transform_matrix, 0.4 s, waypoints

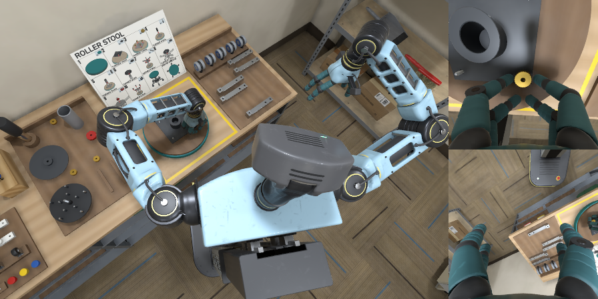R 376 -304 1192, 0 0 -100, 0 100 0, 112, tips 19 -66 131, 19 66 131, -19 66 131, -19 -66 131. L 461 129 848, 0 0 -100, 56 -83 0, 29, tips 19 23 131, 19 -22 131, -19 -11 128, -19 11 128. Base. Camera -24 165 1861, 33 -14 -93, -16 -98 9
right matrix: -1.000 0.000 -0.002 0.376 0.000 1.000 0.002 -0.304 0.002 0.002 -1.000 1.192; gripper: 0.112; thumb: 0.019 -0.066 0.131; index: 0.019 0.066 0.131; middle: -0.019 0.066 0.131; ring: -0.019 -0.066 0.131
left matrix: 0.831 0.557 0.002 0.461 0.557 -0.831 0.002 0.129 0.002 -0.001 -1.000 0.848; gripper: 0.029; thumb: 0.019 0.023 0.131; index: 0.019 -0.022 0.131; middle: -0.019 -0.011 0.128; ring: -0.019 0.011 0.128
base: 0.000 0.000 0.000

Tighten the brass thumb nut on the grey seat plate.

right matrix: -1.000 0.000 -0.001 0.376 0.000 1.000 0.001 -0.304 0.001 0.001 -1.000 1.192
left matrix: -0.148 0.989 0.007 0.479 0.989 0.148 0.002 0.122 0.001 0.007 -1.000 0.848; thumb: 0.019 0.021 0.131; index: 0.019 -0.023 0.131; middle: -0.019 -0.022 0.130; ring: -0.019 0.021 0.130
